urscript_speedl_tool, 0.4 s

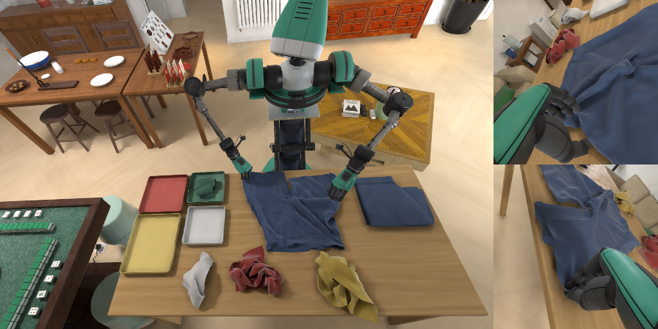R -100 1084 771, 0 100 0, 74 0 -67, 0, tips 13 41 125, 22 50 126, 2 51 126, -13 47 122, -28 49 109. L 317 973 572, 0 100 0, 76 0 64, 44, tips 15 -17 124, 21 -77 125, 4 -77 125, -13 -77 121, -28 -80 110. Base. Camera 1108, -7 79 61, 100 9 0

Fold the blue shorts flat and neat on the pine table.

speedl(in_tool([0.000, 0.000, 0.000, 0.00, 0.00, 0.00]), a=5) # right
rq_move(255) # right
set_thumb([0.000, 0.000, 0.000]) # right
set_index([0.000, 0.000, 0.000]) # right
set_middle([0.000, 0.000, 0.000]) # right
set_ring([0.000, 0.000, 0.000]) # right
set_little([0.000, 0.000, 0.000]) # right
speedl(in_tool([0.105, 0.141, 0.060, 0.00, 0.00, 0.02]), a=5) # left
rq_move(133) # left
set_thumb([0.000, 0.000, 0.000]) # left
set_index([0.000, 0.000, 0.000]) # left
set_middle([0.000, 0.000, 0.000]) # left
set_ring([0.000, 0.000, 0.000]) # left
set_little([0.000, 0.000, 0.000]) # left
set_base([0.000, 0.000, 0.000])
